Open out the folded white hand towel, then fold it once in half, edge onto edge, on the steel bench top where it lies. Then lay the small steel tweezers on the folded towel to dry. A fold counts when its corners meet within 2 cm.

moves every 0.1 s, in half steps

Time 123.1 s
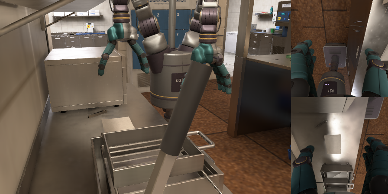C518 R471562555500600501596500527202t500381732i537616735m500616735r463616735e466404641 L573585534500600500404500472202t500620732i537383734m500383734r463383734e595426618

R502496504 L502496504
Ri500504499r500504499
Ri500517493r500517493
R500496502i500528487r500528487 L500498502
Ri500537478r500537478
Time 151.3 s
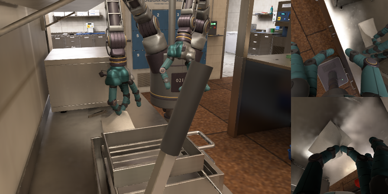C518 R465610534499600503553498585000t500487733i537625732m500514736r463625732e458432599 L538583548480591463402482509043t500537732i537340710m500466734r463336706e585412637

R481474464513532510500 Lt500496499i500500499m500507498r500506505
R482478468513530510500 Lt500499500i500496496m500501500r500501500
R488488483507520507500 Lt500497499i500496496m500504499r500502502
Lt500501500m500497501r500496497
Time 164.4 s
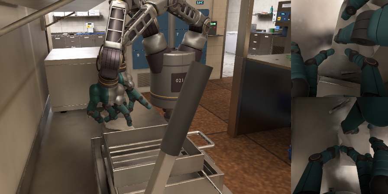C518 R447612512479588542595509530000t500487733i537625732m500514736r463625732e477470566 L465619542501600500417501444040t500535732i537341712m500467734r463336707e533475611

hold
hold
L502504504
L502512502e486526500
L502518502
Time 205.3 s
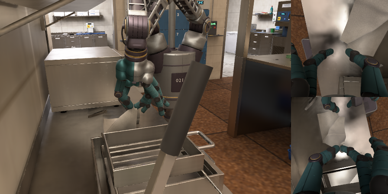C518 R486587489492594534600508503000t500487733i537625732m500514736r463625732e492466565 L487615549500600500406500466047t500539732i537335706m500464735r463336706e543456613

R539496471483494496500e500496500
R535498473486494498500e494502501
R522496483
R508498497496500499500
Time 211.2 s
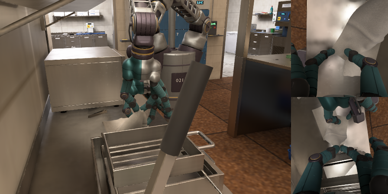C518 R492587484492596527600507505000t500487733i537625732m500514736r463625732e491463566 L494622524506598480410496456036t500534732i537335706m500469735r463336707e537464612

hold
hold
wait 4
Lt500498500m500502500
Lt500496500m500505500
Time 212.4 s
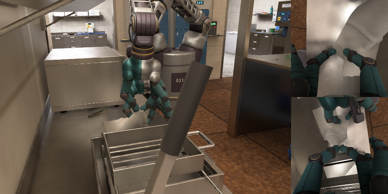C518 R492587484492596527600507505000t500487733i537625732m500514736r463625732e491463566 L493622524506598480410496456026t500529731i537335706m500475734r463336707e537465612

Lt500496500m500505500
Lt500496500m500505500
Lm500505500
Lt500497501m500505500
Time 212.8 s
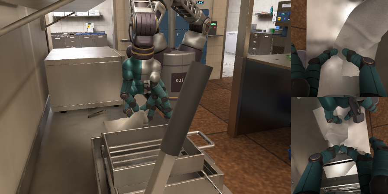C518 R492587484492596527600507505000t500487733i537625732m500514736r463625732e491463566 L493622524506598480410496456015t500525731i537335706m500481734r463336707e537464612

Lt500497501m500505500
Lt500496501m500505500
Lt500496500m500505500
Lt500495500m500505500
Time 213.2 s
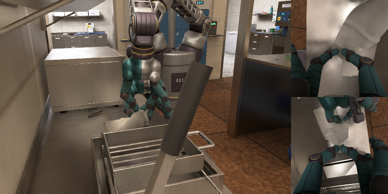C518 R492587484492596527600507505000t500487733i537625732m500514736r463625732e491463566 L493622523506598480410496456006t500521732i537335706m500487735r463336707e537464612

L505502505t500495500m500505500
Lt500496500m500505500
Lt500496500m500505500
Lt500496500
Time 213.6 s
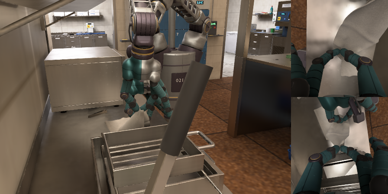C518 R492587484492596527600507505000t500487733i537625732m500514736r463625732e491463566 L493622524506598480410496456000t500516732i537335706m500492735r463336707e537464612

Lt500499500
Lt500494498i500503502m500512495r500502502
Lt500487494i500507506m500522489r500507506
Lt500482492i500510509m500530484r500512510
Li500510508r500511509
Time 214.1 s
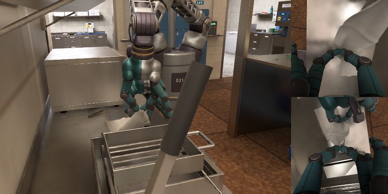C518 R492587484492596527600507505000t500487733i537625732m500514736r463625732e491463566 L494622524506598480410496456000t500515731i537342712m500493735r463342712e537464612

Li500510508r500510508
Li500510507r500510507
Li500511507r500511507
Li500511507r500508505
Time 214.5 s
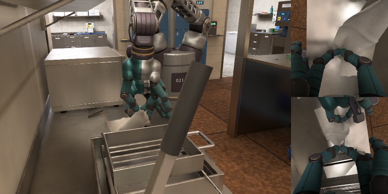C518 R492587484492596527600507505000t500487733i537625732m500514736r463625732e491463566 L494622524506598480410496456000t500515731i537355721m500493735r463356722e537464612

Li500511507r500509505
Li500511506r500509505
L505488505500504500500r500508505
L507472507500510498500i500505502r500508504
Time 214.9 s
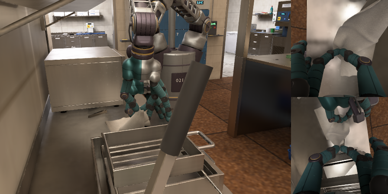C518 R492587484492596527600507505000t500487733i537625732m500514736r463625732e491463566 L494621524506598480410496457000t500515731i537368729m500493735r463366728e538464612

L507458507498512498500i500505502
L505452507498512498500i500505502r500503501
L505454509498512498500i500505502r500503501
L505456507498512498500r500503501e514480502
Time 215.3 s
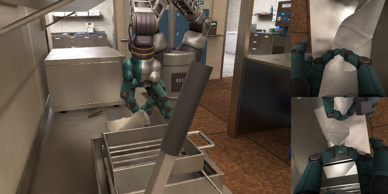C518 R492587484492596527600507505000t500487733i537625732m500514736r463625732e491463566 L495613525504597477406496466000t500515731i537374731m500493735r463372731e540456615

L502470504500508498500i500502501r500504501e512492498
L502486504t500487494i500498499m500520489r500499499e505506493
Lt500488495i500499500m500518490r500499500e501512492
Lt500492496i500510504m500512493r500510504
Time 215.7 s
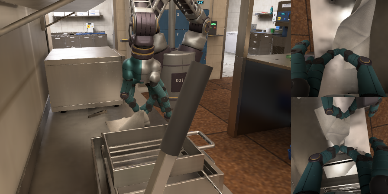C518 R492587484492596527600507505000t500487733i537625732m500514736r463625732e491463566 L495610525504597476405497469000t500515731i537374731m500493735r463373731e541453616

Lt500496497i500512505m500507495
Lt500501499i500508503m500501498r500509503
Li500491496m500501499r500491496
Lt500501500i500483492m500501499r500483493
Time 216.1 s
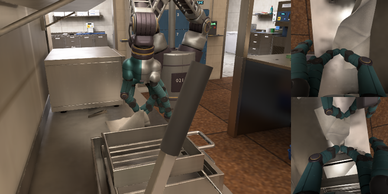C518 R492587484492596527600507505000t500487733i537625732m500514736r463625732e491463566 L495610525504597477405497469000t500516731i537382735m500491734r463382735e542453616

L500502502500498500500t500503500i500480490m500497500r500481491
L500510500500494502500t500512501i500475486m500486501r500475486
L500516500500492502500t500518501i500474484m500476501r500470480
L502516500501490504500t500519501i500479486m500478501r500475483
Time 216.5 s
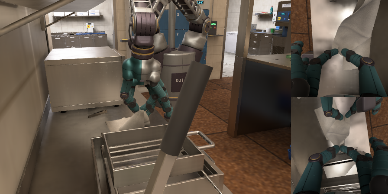C518 R492587484492596527600507505000t500487733i537625732m500514736r463625732e491463566 L495612525505597477406497465018t500525731i537352719m500479735r463351719e541455615

L500516500501490504500i500484487m500486500r500484488
L500514500499492504500t500506500m500495500
L500516500499492504500
L500516502501492504500r500498498
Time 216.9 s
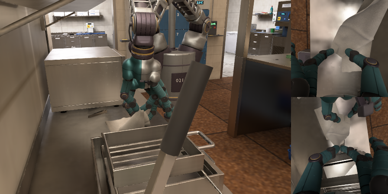C518 R492587484492596527600507505000t500487733i537625732m500514736r463625732e491463566 L494616524504597478409494459044t500537732i537337707m500466735r463338709e540458614

L500510502500494502500t500499500
Lm500501500
hold
hold
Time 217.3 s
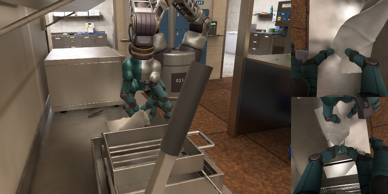C518 R492587484492596527600507505000t500487733i537625732m500514736r463625732e491463566 L494618524504598478410494456042t500537732i537336706m500466735r463338709e539460614

L502496502
L502498502
L502506502
L500516502
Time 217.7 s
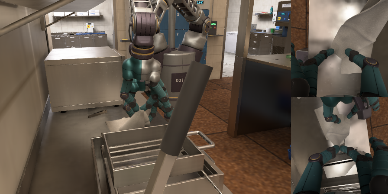C518 R492587484492596527600507505000t500487733i537625732m500514736r463625732e491463566 L494619524504598478410494457042t500536732i537336706m500466735r463338709e539460613

L502522502e487528494
L502520502e485526496
Le490520497
L501504504
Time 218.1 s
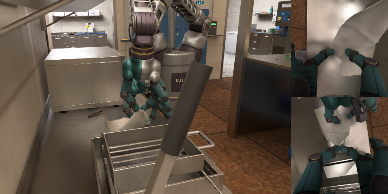C518 R492587484492596527600507505000t500487733i537625732m500514736r463625732e491463566 L494622524504598479410494456041t500536732i537336706m500467734r463338709e537463613

hold
hold
hold
hold
Lm500498501
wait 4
Lm500498502
hold
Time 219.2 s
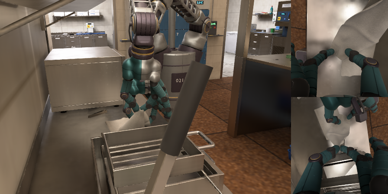C518 R492587484492596527600507505000t500487733i537625732m500514736r463625732e491464566 L494622524504598479410494457041t500536732i537336706m500467734r463338709e536463614

hold
hold
hold
hold
hold
Lm500497501
hold
Lm500497502
hold
Lm500497502
hold
hold
hold
hold
hold
hold
hold
Lm500496501
hold
Lm500496502
hold
L502504504
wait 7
Lm500498501
Lt500495500m500504500
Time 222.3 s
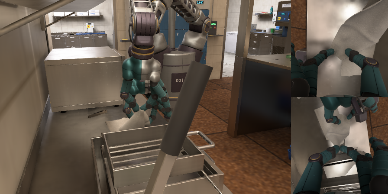C518 R492587484492596527600507505000t500487733i537625732m500514736r463625732e491464566 L494622524504598479410494456041t500536732i537336706m500467734r463338709e537463614

Lm500505500
hold
Lt500496500m500504500
Lt500496500m500504500
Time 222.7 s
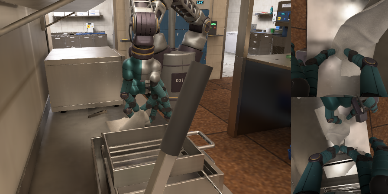C518 R492587484492596527600507505000t500487733i537625732m500514736r463625732e491464566 L495622524504598479410494456032t500532732i537336706m500471734r463338709e537463614

Lt500496500
Lt500496500m500503501
Lt500496500m500503501
Lt500496500m500503501
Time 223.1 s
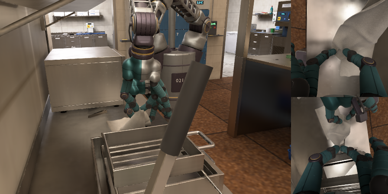C518 R492587484492596527600507505000t500487733i537625732m500514736r463625732e491464566 L494622524504598478410494457024t500527732i537336706m500475734r463338709e537463613

Lt500496500m500503500
Lt500496500m500504500
Lt500496500m500503501
Lt500496500m500503501
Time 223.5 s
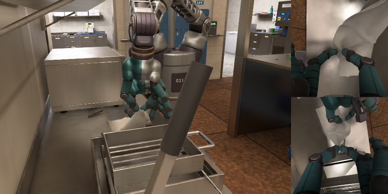C518 R492587484492596527600507505000t500487733i537625732m500514736r463625732e491464566 L494622523504598478410494457016t500523732i537336706m500479734r463338709e537463613

Lt500496500m500503501
Lt500496500m500504500
Lt500496500m500504500
Lt500496500m500504500
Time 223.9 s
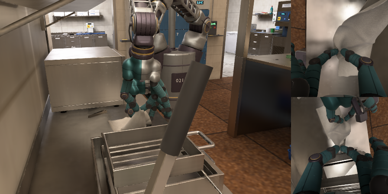C518 R492587484492596527600507505000t500487733i537625732m500514736r463625732e491464566 L494622523503598478410493457007t500519731i537336706m500483734r463338709e537463613

Lt500496501m500503501
Lt500496501m500503501
Lt500496500m500504500
Lt500495500m500505500
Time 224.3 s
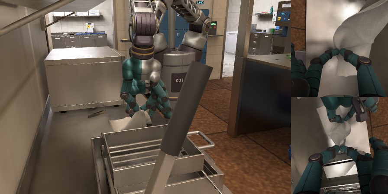C518 R492587484492596527600507505000t500487733i537625732m500514736r463625732e491464566 L494622523503597478410493457000t500514732i537336706m500487735r463338709e537463614

Lt500498500m500505500
Lt500499500m500506500
Lt500493497i500502502m500509496r500499499
Lt500486494i500506506m500519491r500503503
Lt500479490i500510508m500528485r500508507
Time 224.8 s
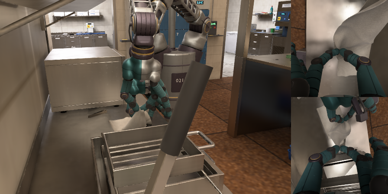C518 R492587484492596527600507505000t500487733i537625732m500514736r463625732e491464566 L494622523503597478410493457000t500514732i537339709m500488735r463340711e537463614

Li500510508m500529485r500512509
Lt500479491i500510508r500512509
Li500510507r500510507
Li500511507r500511507
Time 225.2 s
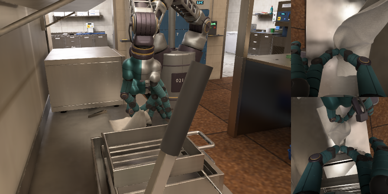C518 R492587484492596527600507505000t500487733i537625732m500514736r463625732e491464566 L494622523503597478410493457000t500514732i537353720m500488735r463354721e537463614

Li500511507r500511507
Li500511506r500510506
L503494506500502498500i500511506r500510506
L505472505500508498500i500511506e512490496
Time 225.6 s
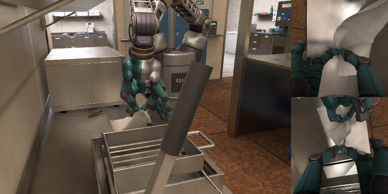C518 R492587484492596527600507505000t500487733i537625732m500514736r463625732e491464566 L494621524504598478410494458000t500514732i537366727m500488735r463363727e537463614

L505450505498512496500i500511505r500507504e518474502
L506436503498512496500i500508504r500504502e521466505
L505448505498510496500r500503501e518478500
L502470504r500503501e511496493
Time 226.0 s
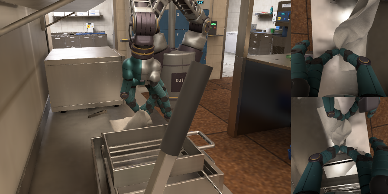C518 R492587484492596527600507505000t500487733i537625732m500514736r463625732e491463566 L495611524504597476406495466000t500514732i537375732m500488735r463369730e541454616

Lr500503501e503510492
Lr500504501
Lt500484493i500502501m500523490r500505502
Lt500489496i500503501m500515494r500506502
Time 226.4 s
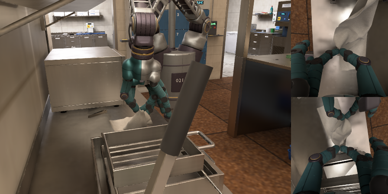C518 R492587484492596527600507505000t500487733i537625732m500514736r463625732e491463566 L495611524505597476406496466000t500514732i537376733m500488735r463374732e541454615

Li500502501m500514494r500503501
Li500500499
Li500499499
Lr500499500
hold
Li500499500
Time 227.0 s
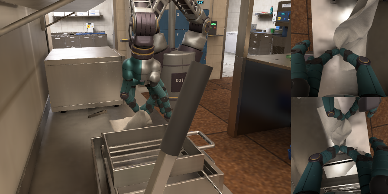C518 R492587484492596527600507505000t500487733i537625732m500514736r463625732e491463566 L495611524505597476406496465000t500514733i537377732m500487735r463376732e541454615

hold
hold
hold
hold
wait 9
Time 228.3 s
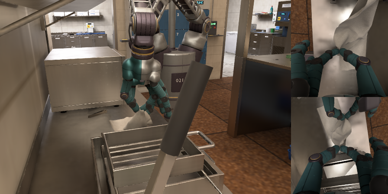C518 R492587484492596527600507505000t500487733i537625732m500514736r463625732e491463566 L495611524505597476406496465000t500514733i537376732m500487735r463376732e541454615

hold
hold
hold
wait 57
R493476511494510499500 L509470509496510501500e496480517
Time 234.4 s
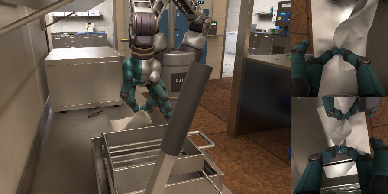C518 R492587484492596527600507505000t500487733i537625732m500514736r463625732e491463566 L495611524505597476406496465000t500514733i537376732m500487735r463376732e541454615

R482454518486520500500 L518442514490518501500e505446536
R475434527482528498500 L521416520486522504500t500489495m500516493
R478428531481530496500 L525412521486522504500t500487494m500519491
R475432527481532496500 L526414517486524502500t500485493m500522490
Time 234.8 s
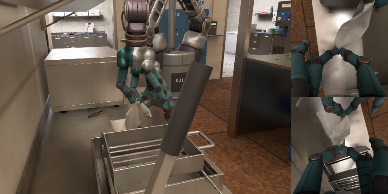C518 R488577488497599516599506486000t500487733i537625732m500514736r463625732e485446576 L499597527498594467402491481000t500514733i537376732m500488735r463376732e545438625

R473436524482532498500 L526418515488524502500t500483492m500524488
R473436526484532498500 L524418517488524502500t500482491m500527487
R476434529484530498500 L525416519488522502500t500480490m500530485
R475432538484530498500 L523416525490522501500
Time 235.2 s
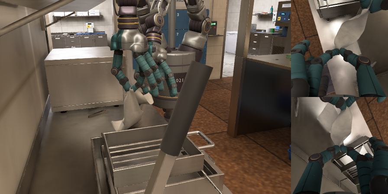C518 R482565492500600503593501462000t500487733i537625732m500514736r463625732e479429592 L504580529489590458401488501000t500513732i537376732m500488735r463376732e555423635

R474432546484530498500 L522416527490524501500
R476436551484530498500 L520420530492526499500
R475440554484530498500 L516424530494528499500
R475440558486530498500 L514426532496528499500e596464512
